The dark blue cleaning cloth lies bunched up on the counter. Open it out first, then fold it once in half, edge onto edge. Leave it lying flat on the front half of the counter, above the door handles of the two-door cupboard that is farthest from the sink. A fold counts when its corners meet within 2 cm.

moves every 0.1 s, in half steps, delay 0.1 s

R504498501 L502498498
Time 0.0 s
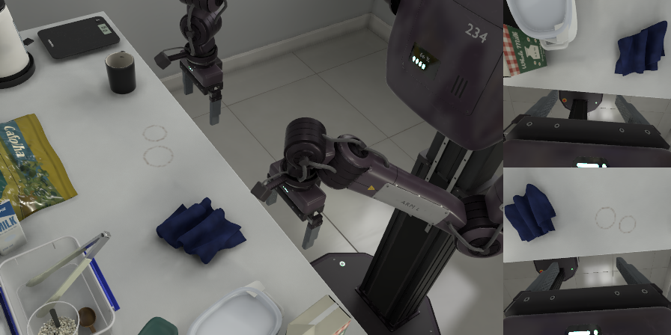C547 R485697473500600500445500584110e519593529 L532701395500600500445500584110e616679383

hold
R502498502500498500500
R499496506500496500500 L504500501
R498496510498494500500
R498498512496492499500e508508510
R495500515496490499500e509502508
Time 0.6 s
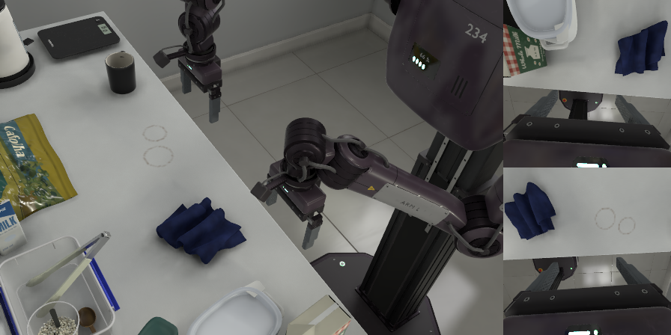C547 R484697475501600498441502581110e520595531 L533701395500600500445500584110e616679383

R495502517496488499500
R497504516494486497500
R499504514494482497500
R500506510492478499500e512526512
R503510505490476498500e512532512
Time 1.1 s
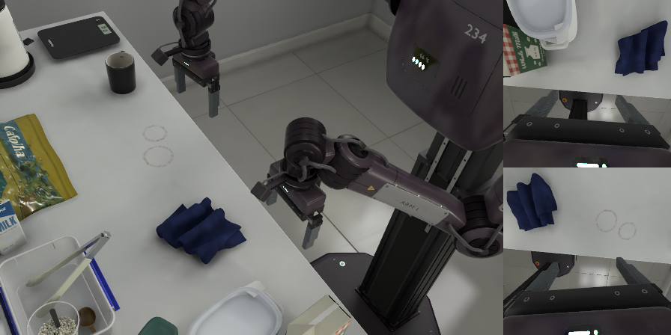C547 R482699478504600493429508570110e524600534 L533701395500600500445500584110e616679383

R506512499489472496500e508534512
R507514493487468496500e507542507
R509518485484466497500e506548503
R509518475482464499500e498550498
R508516465482460499500e494546491
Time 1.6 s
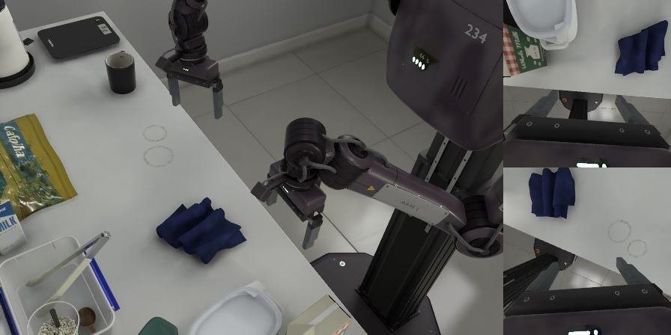C547 R483704475511598481412519543110e525610536 L533701395500600500445500584110e616679383

R508514457482456501500e490548486
R509514451481454503500e485546481
R509510449481454503500e482542476
R506504444481454505500e477534471
R506504444482452507500e475528469
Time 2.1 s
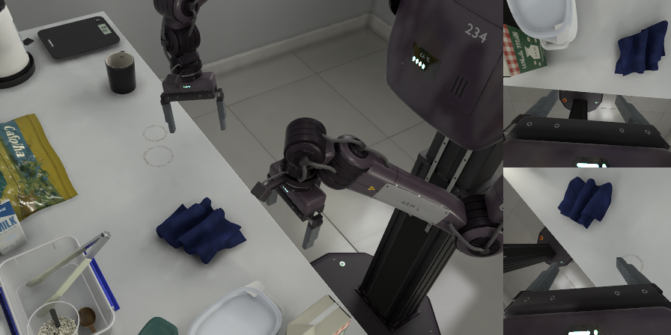C547 R484708461521593470402521497110e521621530 L533701395500600500445500584110e616679383

R504500446484454507500e473522467
R503496448484456507500e472518464
R501494451486456508500e474514465
R500492457488460508500e475508467
R499490461490464508500e475504467
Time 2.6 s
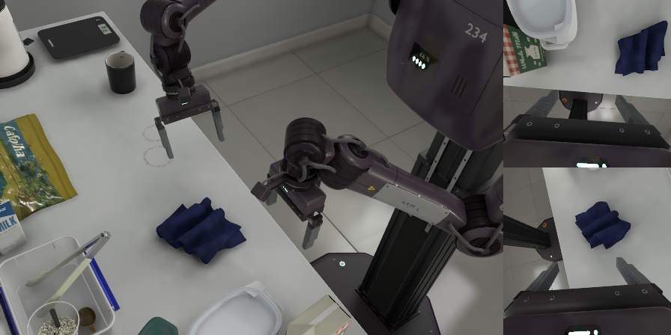C547 R484707448528591468412510454110e514625521 L533701395500600500445500584110e616679383

R500490467492468509500e477502469
R499490473492472509500e480500474
R500492478493476507500e482498476
R499492484495482505500
R500494488497488504500
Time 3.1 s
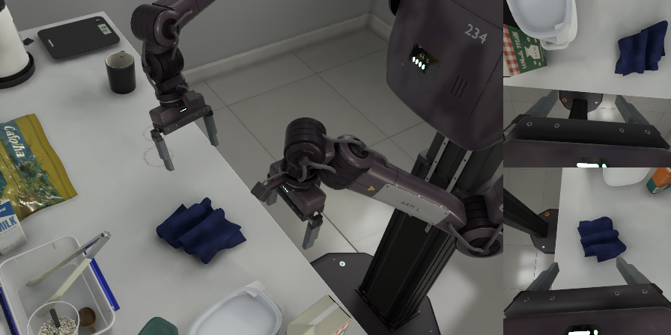C547 R482705440530590469427501432110e509624515 L533701395500600500445500584110e616679383

R501496494500494502500
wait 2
R504498499
hold
R504496499
R507496497
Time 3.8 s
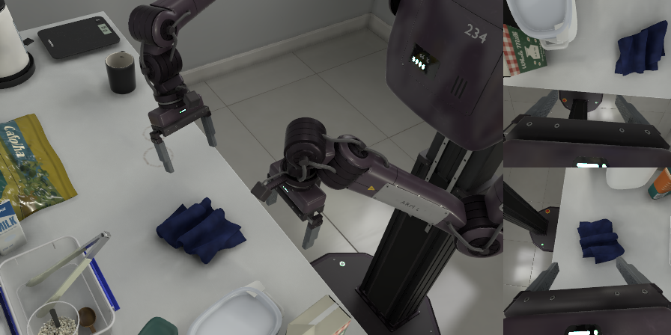C547 R482705440530591470428500430110e509624515 L533701395500600500445500584110e616679383

hold
hold
hold
L500500498500500502500
L498502489499502506500
L496508479498504512500
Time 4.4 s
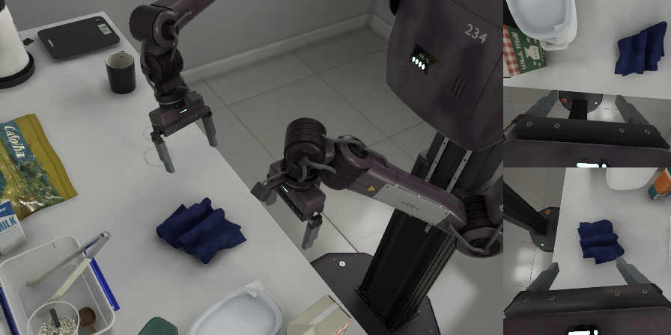C547 R483705439530591470428500430110e509624515 L532701395498600500446499584110e617679382

L492514468494508519500
L489516457493512527500e541506487
L487512451492516533500e553506489
L487508451491520537500e558502482
L490500454489524541500e565500477
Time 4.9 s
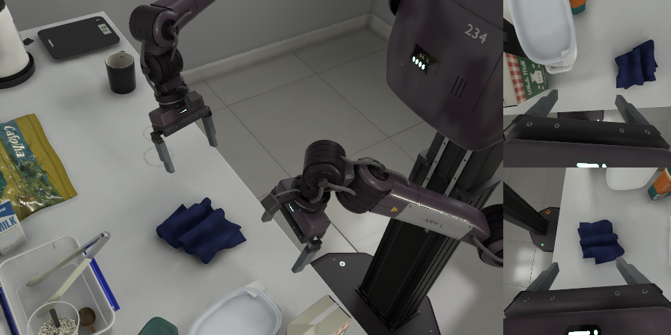C547 R483704439530591470428500430110e509624515 L528705383472596495458492591110e630681378

L495490460488528545500e572498474
L501480472488534545500e574492473
L510470488488540543500e574486473
L519464506491542539500e572482474
L527462521492544535500e567478476
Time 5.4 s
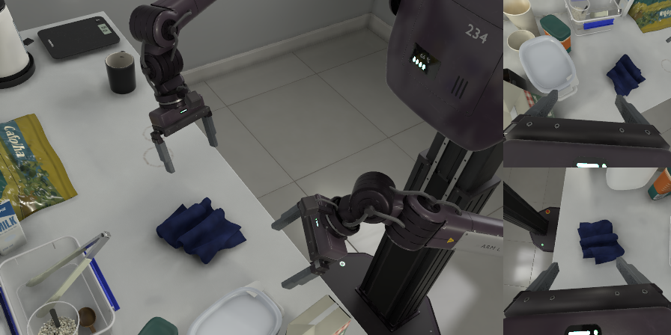C547 R483704439530591470428500430110e509624515 L529699377435576503495493600110e651678371

L534462535494544531500e561476476
L541464542497542526500e553476479
L543468544498538520500e542478481
L540474540499532516500e534480482
L535480533502526513500e523486486
